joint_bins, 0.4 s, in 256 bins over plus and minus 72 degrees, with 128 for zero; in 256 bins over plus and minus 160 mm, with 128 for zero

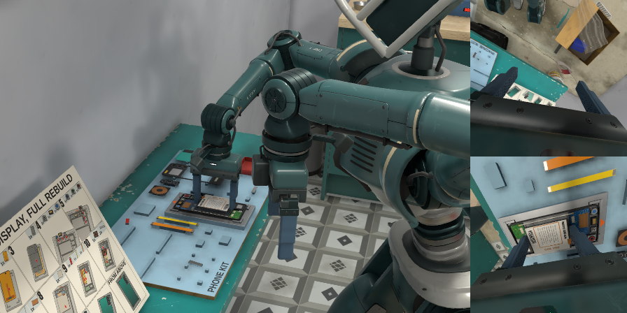R joints 82 67 -105 119 -104 72 -15, 368 -286 829, 0 0 -100, 94 -35 0, 75. L joints -6 123 27 128 -53 84 -134, 306 282 1098, 0 0 -100, 0 100 0, 110. Torso joints 380. Base. Camera 456 1147 1625, -8 -90 -43, -100 7 4

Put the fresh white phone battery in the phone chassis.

129 127 125 127 127 126 128 161 128 128 128 128 128 128 128 255 129 128 128 128
